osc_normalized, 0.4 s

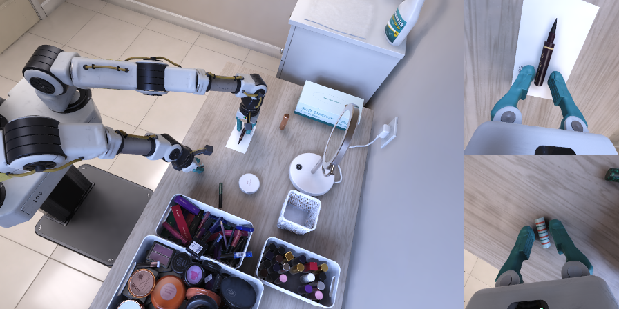R 475 191 777, 31 30 -90, 71 -70 1, 20. L 571 396 776, 0 -19 -98, -100 0 0, 19. Camera 675 -181 1640, -11 47 -88, 93 36 7

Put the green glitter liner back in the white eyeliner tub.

[-0.099, -0.114, 0.267, 0.011, -0.003, -0.059, 0.33, 0.002, -0.163, 0.242, 0.008, -0.002, 0.089, 0.40]
